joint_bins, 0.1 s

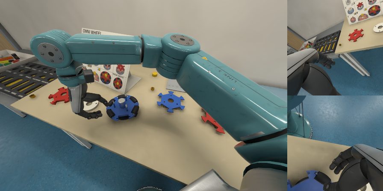R joints 115 -1 -87 77 101 -94 -24, 475 29 87, 12 -56 -82, -20 80 -57, 30, tips 15 24 125, 24 69 125, 7 70 126. L joints -60 83 135 120 105 -109 26, 331 438 268, 0 0 -100, -100 0 0, 96, tips 15 12 123, 21 -106 124, 4 -106 125. Torso joints 177. Base. Head -23 44. Camera 203 -31 382, 66 -27 -70, -38 -92 0

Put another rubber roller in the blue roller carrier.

129 147 129 144 132 130 132 82 128 128 128 128 128 128 128 128 128 128 128 128 128 128 128 128 255 128 128 128 128 128 128 128 128 128 128 128 128 128 128 128
